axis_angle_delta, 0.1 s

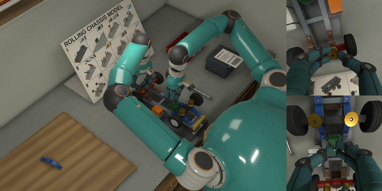R 390 -53 110, 1 1 -100, -8 100 1, 4, tips 0 -11 145, 12 10 147, -12 10 147. L 528 -8 120, 0 0 -100, 21 98 0, 11, tips 0 14 144, 12 -13 146, -12 -15 146. Base. Camera -257 808 1315, 46 -49 -74, -73 -68 -1

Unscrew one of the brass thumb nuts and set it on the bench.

right position: 0.0 -0.1 -1.2; rotation: -0.63 0.78 0.02 0.3; gripper: 1.8; thumb: 0.0 -0.7 0.3; index: 0.0 1.0 0.3; middle: 0.0 0.3 0.2
left position: 0.0 0.0 -0.1; rotation: 0.00 0.00 1.00 22.5; gripper: 0.0; thumb: 0.0 -2.8 -1.6; index: 0.0 2.1 -1.0; middle: 0.0 2.4 -1.1
base: 0.0 0.0 0.0
